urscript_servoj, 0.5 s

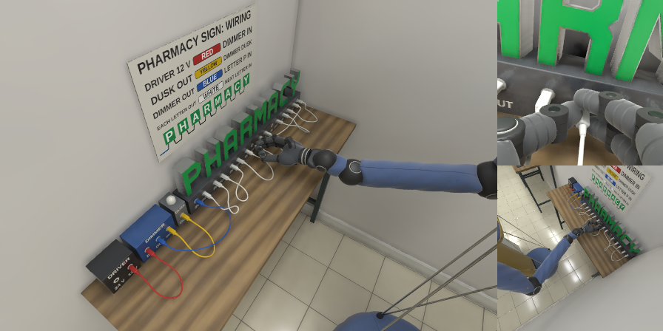R joints 0 22 -26 101 21 -24 100, 832 -228 875, 97 1 -25, 4 -99 14, 0, tips 0 -9 175, 15 3 175, -15 16 179. Torso joints 880. Base. Camera 427 470 1608, 38 -58 -72, -83 -56 1
servoj([-0.0040, 0.3843, -0.4504, 1.7697, 0.3702, -0.4154, 1.7483])
rq_move(255)
set_thumb([0.000, -0.009, 0.175])
set_index([0.015, 0.003, 0.175])
set_middle([-0.015, 0.016, 0.179])
set_torso([0.880])
set_base([0.000, 0.000, 0.0000])

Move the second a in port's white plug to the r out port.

servoj([0.0108, 0.3778, -0.4492, 1.7564, 0.3628, -0.4181, 1.7493])
set_thumb([0.000, 0.003, 0.169])
set_index([0.015, 0.001, 0.174])
set_middle([-0.015, 0.000, 0.173])
set_base([0.000, 0.000, -0.0001])
